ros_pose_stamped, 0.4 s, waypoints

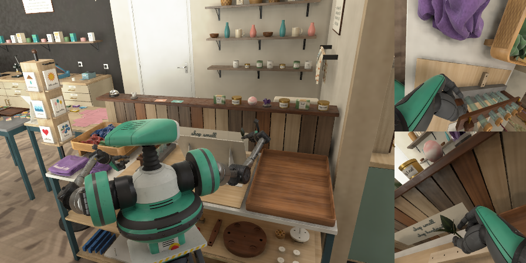R 559 -714 162, 77 47 -43, 48 -87 -10, 10, tips 15 29 125, 15 64 125, 7 44 74, -10 41 66, -22 39 59. L 701 35 117, 25 -96 -9, -23 -15 96, 7, tips 15 -31 125, 16 -62 125, 6 -44 74, -10 -40 66, -21 -39 59. Base. Camera -843 154 924, 86 -33 -40, -38 -92 -5
right_pose: {position: {x: 0.5587, y: -0.7139, z: 0.1616}, orientation: {x: -0.827, y: -0.182, z: -0.504, w: 0.173}}
right_gripper: {position: 0.0098}
right_thumb: {thumb_x: 0.0152, thumb_y: 0.0292, thumb_z: 0.1246}
right_index: {index_x: 0.0155, index_y: 0.0639, index_z: 0.1254}
right_middle: {middle_x: 0.0067, middle_y: 0.0439, middle_z: 0.0740}
right_ring: {ring_x: -0.0096, ring_y: 0.0405, ring_z: 0.0663}
right_little: {little_x: -0.0215, little_y: 0.0389, little_z: 0.0594}
left_pose: {position: {x: 0.7010, y: 0.0350, z: 0.1171}, orientation: {x: 0.737, y: -0.004, z: 0.175, w: 0.653}}
left_gripper: {position: 0.0067}
left_thumb: {thumb_x: 0.0148, thumb_y: -0.0311, thumb_z: 0.1246}
left_index: {index_x: 0.0156, index_y: -0.0618, index_z: 0.1254}
left_middle: {middle_x: 0.0064, middle_y: -0.0437, middle_z: 0.0742}
left_ring: {ring_x: -0.0102, ring_y: -0.0401, ring_z: 0.0659}
left_little: {little_x: -0.0211, little_y: -0.0394, little_z: 0.0595}
base: {forward: 0.0000, left: 0.0000, turn_left: 0.000}

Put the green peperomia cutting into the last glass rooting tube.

right_pose: {position: {x: 0.5692, y: -0.7080, z: 0.1589}, orientation: {x: -0.826, y: -0.182, z: -0.505, w: 0.174}}
right_gripper: {position: 0.0094}
right_thumb: {thumb_x: 0.0153, thumb_y: 0.0291, thumb_z: 0.1246}
right_index: {index_x: 0.0154, index_y: 0.0642, index_z: 0.1254}
right_middle: {middle_x: 0.0067, middle_y: 0.0438, middle_z: 0.0740}
right_ring: {ring_x: -0.0096, ring_y: 0.0406, ring_z: 0.0664}
right_little: {little_x: -0.0212, little_y: 0.0391, little_z: 0.0587}
left_pose: {position: {x: 0.7008, y: 0.0350, z: 0.1173}, orientation: {x: 0.737, y: -0.004, z: 0.175, w: 0.653}}
left_gripper: {position: 0.0068}
left_thumb: {thumb_x: 0.0151, thumb_y: -0.0314, thumb_z: 0.1247}
left_index: {index_x: 0.0155, index_y: -0.0618, index_z: 0.1256}
left_middle: {middle_x: 0.0064, middle_y: -0.0436, middle_z: 0.0742}
left_ring: {ring_x: -0.0103, ring_y: -0.0400, ring_z: 0.0659}
left_little: {little_x: -0.0208, little_y: -0.0394, little_z: 0.0595}
base: {forward: 0.0000, left: -0.0001, turn_left: 0.000}
